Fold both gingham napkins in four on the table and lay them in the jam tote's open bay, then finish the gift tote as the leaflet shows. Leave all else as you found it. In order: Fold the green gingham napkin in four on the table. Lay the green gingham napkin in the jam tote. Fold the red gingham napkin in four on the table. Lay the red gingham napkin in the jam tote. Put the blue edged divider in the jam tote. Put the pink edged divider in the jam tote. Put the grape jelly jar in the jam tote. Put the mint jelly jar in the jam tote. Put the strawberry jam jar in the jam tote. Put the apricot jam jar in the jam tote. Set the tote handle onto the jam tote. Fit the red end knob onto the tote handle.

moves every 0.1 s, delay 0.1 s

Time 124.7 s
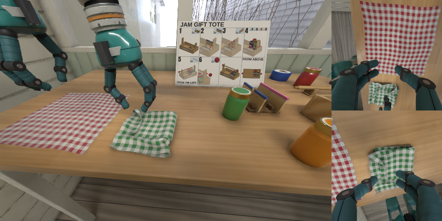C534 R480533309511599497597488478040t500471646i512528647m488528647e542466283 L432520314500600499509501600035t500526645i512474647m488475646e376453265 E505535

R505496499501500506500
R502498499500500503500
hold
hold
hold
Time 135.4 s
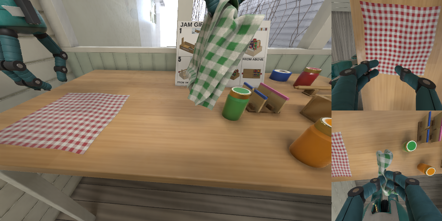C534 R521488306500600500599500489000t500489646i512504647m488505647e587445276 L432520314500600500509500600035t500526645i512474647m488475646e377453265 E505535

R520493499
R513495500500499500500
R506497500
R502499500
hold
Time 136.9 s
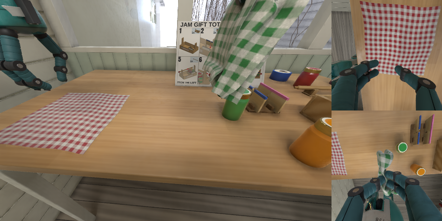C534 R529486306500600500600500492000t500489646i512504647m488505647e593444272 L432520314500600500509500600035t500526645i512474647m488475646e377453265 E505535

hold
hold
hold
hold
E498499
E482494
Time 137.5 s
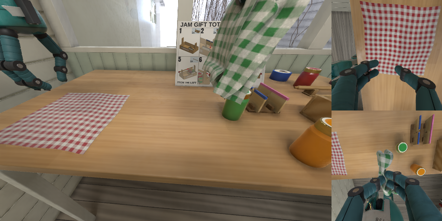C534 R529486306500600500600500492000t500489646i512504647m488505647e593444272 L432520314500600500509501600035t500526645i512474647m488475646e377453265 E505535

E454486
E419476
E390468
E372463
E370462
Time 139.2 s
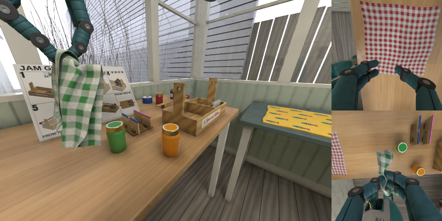C520 R462494296500600500569500572000t500489646i512504647m488505647e529452324 L394529225500600500429501570035t500526645i512474647m488475646e397462151 E454520

R515487516498500501500
R517485518498500501500
R518484520498500502500e525493505
R519485520e529486503
R521485520498500502500e529487501
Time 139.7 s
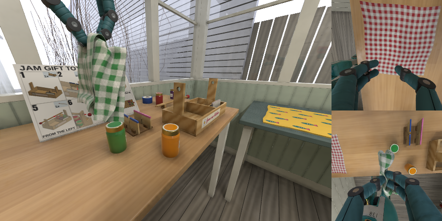C520 R470487305497600497569504572000t500489646i512504647m488505647e540450327 L394529225500600500429501570035t500526645i512474647m488475646e397462151 E454520

R521485521498500502500e528493501
R521486522498501502500
R521490523498501501500
R520489524498500501500
R519489524498500502500
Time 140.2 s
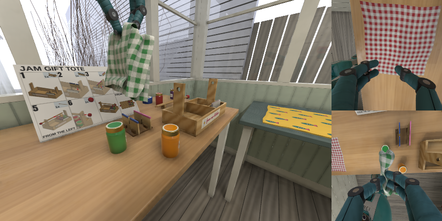C520 R481480317493600493570509571000t500489646i512504647m488505647e555447328 L394530225500600500429501570035t500526645i512474647m488475646e397462151 E454520

R520491523499500502500
R520493523499500502500
R520494523498500502500
R521495524498500502500
R522496524498500501500
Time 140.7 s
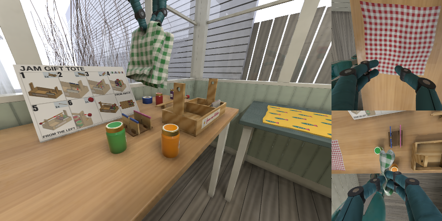C520 R492475329489599490569515571000t500489646i512504647m488505647e566447328 L394530225500600500429500570035t500526645i512474647m488475646e397462151 E454520

R522496524498500501500
R522496524498500502500
R523497524498500502500
R524497523499500502500
R524498522499500502500
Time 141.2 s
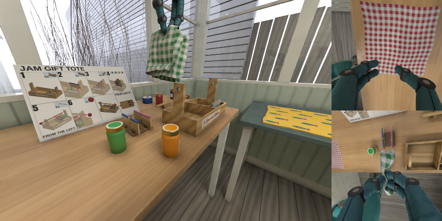C520 R504473343486598486568520570000t500489646i512504647m488505647e575449327 L394530225500600500429500570035t500526645i512474647m488475646e398462151 E454520

R524498523498500502500
R523498523498500502500
R522499523498500501500e507498497
R522503524498500501500
R523507524498500502500
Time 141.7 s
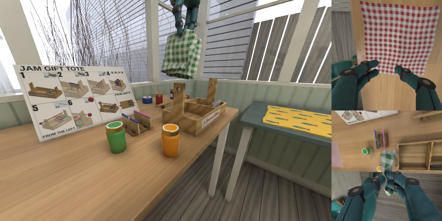C520 R517472355482597482568525569000t500489646i512504647m488505647e581449326 L394530225500600500429501570035t500526645i512474647m488475646e397462151 E454520

R523512525498500503500
R522518525498500503500
R519522522498500502500
R515523517498500502500
R508524509
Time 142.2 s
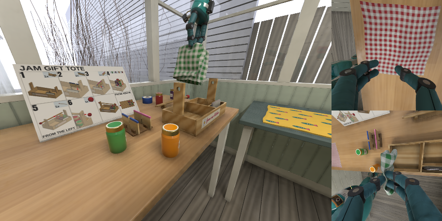C520 R529479368478595478566532568000t500489646i512504647m488505647e583452326 L394529225500600500429500570035t500526645i512474647m488475646e397462151 E454520

R503525504499500501500
R501527500
R500528498
R498528497
R498526497
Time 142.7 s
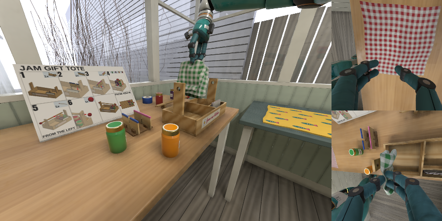C520 R531493370476594476565534568000t500489646i512504647m488505647e587456325 L394529225500600500429501570035t500526645i512474647m488475646e397462151 E454520

R497522496
R496516496
R498508498
R499502499
hold
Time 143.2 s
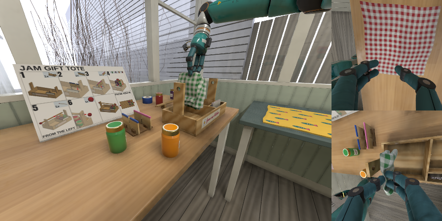C520 R529504369476594476565534568000t500489646i512504647m488505647e590458325 L394529225500600500429501570035t500526645i512474647m488475646e397462151 E454520

hold
hold
hold
hold
hold
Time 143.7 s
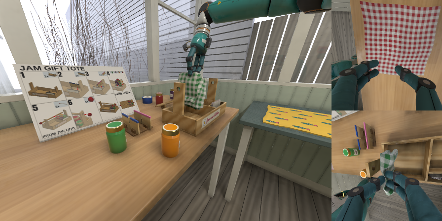C520 R529504368476594476565534568000t500489646i512504647m488505647e590458325 L394529225500600500429501570035t500526645i512474647m488475646e397462151 E454520

hold
hold
hold
hold
hold
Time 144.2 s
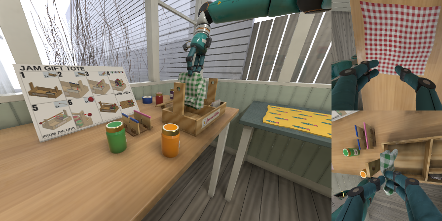C520 R529504368476594476565534568000t500489646i512504647m488505647e590458325 L394529225500600500429501570035t500526645i512474647m488475646e397462151 E454520

hold
hold
hold
hold
hold
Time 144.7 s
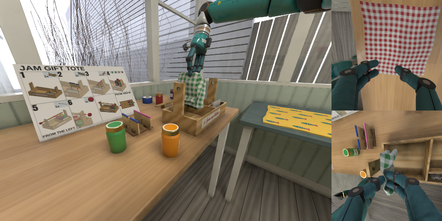C520 R529504368476594476565534568000t500489646i512504647m488505647e590458325 L394529225500600500429501570035t500526645i512474647m488475646e397462151 E454520

hold
hold
hold
R500501500
R499503500499500501500
R497504500
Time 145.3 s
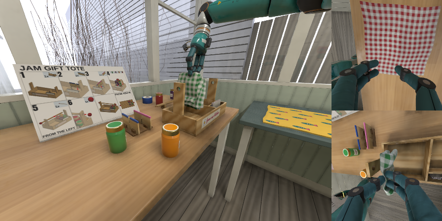C520 R529504368476594476565534568000t500489646i512504647m488505647e590458325 L394529225500600500429500570035t500526645i512474647m488475646e397462151 E454520

R497505501499500501500
R497505501498500502500
R497505500
R497505500499500501500
R497505500499500501500
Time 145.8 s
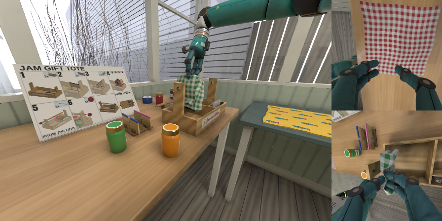C520 R528506369474593473565537567000t500489646i512504647m488505647e589460326 L394529225500600500429501570035t500526645i512474647m488475646e397462151 E454520

R497505500498500502500
R498505500
R498505500499500501500
R497505500498500502500
R497506500
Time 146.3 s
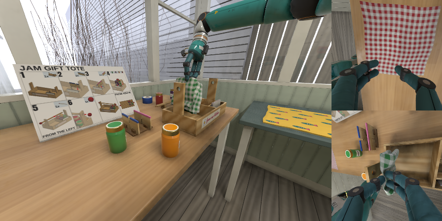C520 R526509369472591471564541566000t500489646i512504647m488505647e588461326 L394529225500600500429500570035t500526645i512474647m488475646e397462151 E454520

R498506499499500501500
R498505499499500501500
R498505499498500501500
R498506499498500502500
R499506499
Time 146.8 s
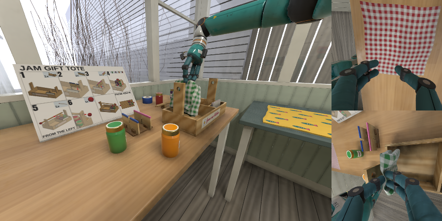C520 R525512368469590468563544564000t500489646i512504647m488505647e587463327 L394529225500600500429500570035t500526645i512474647m488475646e397462151 E454520

R499504499499500501500
R498504498
R498505498
R498505498
R498505498499500501500
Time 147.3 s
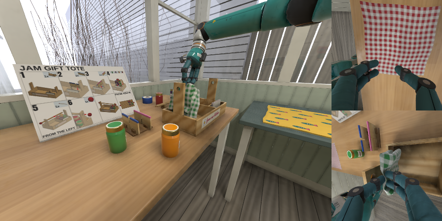C520 R524515367468589467562546564000t500489646i512504647m488505647e587464327 L394529225500600500429501570035t500526645i512474647m488475646e397462151 E454520

R498505498
R498505499e500498500
R498505498500500501500
R498505498499500501500
R498504499
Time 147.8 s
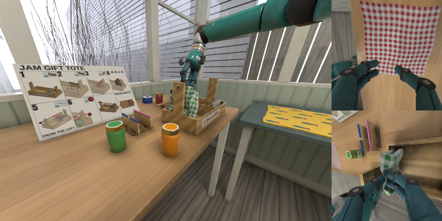C520 R523517366467588466561548563000t500489646i512504647m488505647e588464327 L394529225500600499429501570035t500526645i512474647m488475646e397462151 E454520

R498506499
R499506499
R499506498499500501500
R499505498
R500505499
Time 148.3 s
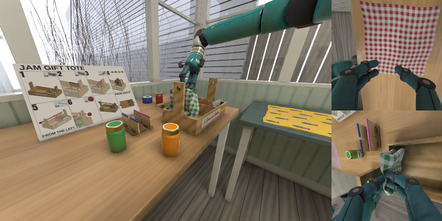C520 R522520365466587465561549562000t500489646i512504647m488505647e588465327 L394529225500600500429500570035t500526645i512474647m488475646e397461151 E454520

R500506500
R500506501
R501505501501500499500
R501505501
R501506501
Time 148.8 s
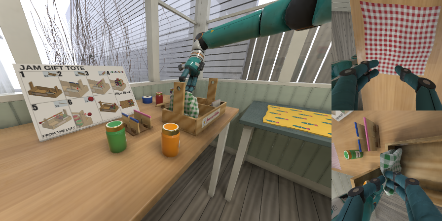C520 R522523365466587465561549563000t500489646i512504647m488505647e588466327 L394529225500600500429501570035t500526645i512474647m488475646e397461151 E454520

R501506502
R501505502501500499500
R502505502
R502505502
R502505502501500499500
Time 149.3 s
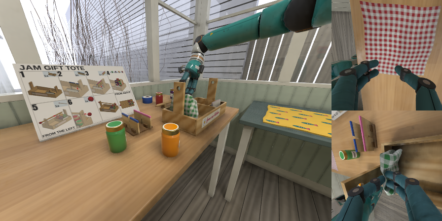C520 R523526366467588466561548563000t500489646i512504647m488505647e587467327 L394529225500600500429501570035t500526645i512474647m488475646e397461151 E454520

R501505502
R502505502
R502505502501500499500
R502504502502500498500
R502504502502500498500
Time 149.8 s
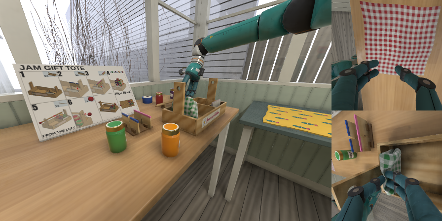C520 R524529368468589467562546564000t500489646i512504647m488505647e587468328 L394529225500600500429501570035t500526645i512474647m488475646e397461151 E454520

R502505502502500499500
R502505502502500498500
R503504502502501498500
R502504502502500498500
R502505502502500498500
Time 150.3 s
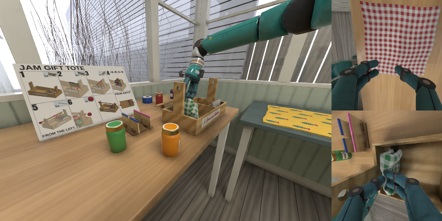C520 R525531369471591471564541565000t500489646i512504647m488505647e587468327 L394529225500600500429501570035t500526645i512474647m488475646e397461151 E454520

R502504502502500498500
R503504502502500498500
R503504503502500498500
R503504503502500498500
R502504503503500498500
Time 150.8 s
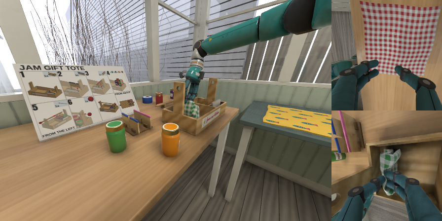C520 R526534370475593474565536567000t500489646i512504647m488505647e587468327 L394529225500600500429500570035t500526645i512474647m488475646e397461151 E454520

R502504503503500498500
R503503503502500498500
R503503503502500498500
R503503503502500498500
hold
